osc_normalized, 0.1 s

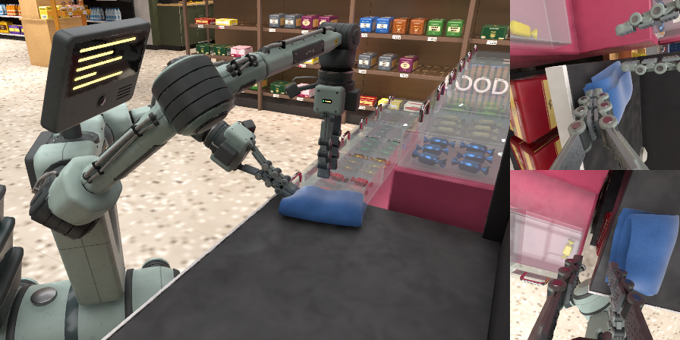R 569 -200 1010, -3 -3 -100, -64 -77 4, 40. L 482 -206 970, 70 -49 -53, 43 -30 85, 0. Camera 243 -920 1350, 21 89 -41, 97 -24 -1

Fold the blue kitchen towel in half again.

[0.000, 0.000, 0.000, 0.000, 0.000, 0.000, 0.32, -0.002, 0.001, 0.018, 0.000, 0.000, 0.000, 1.00]
